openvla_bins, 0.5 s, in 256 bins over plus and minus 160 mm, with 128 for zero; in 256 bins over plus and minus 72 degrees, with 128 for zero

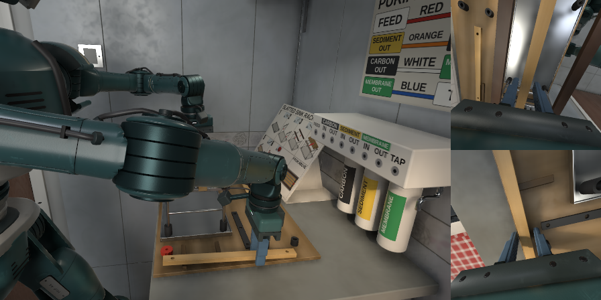R 73 235 612, -7 95 30, -17 -31 93, 32. L -92 15 831, 2 95 32, -98 8 -17, 30. Base. Camera 432, 3 -95 -31

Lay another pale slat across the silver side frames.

128 121 126 128 128 128 0 128 128 128 128 128 128 69 128 128 128
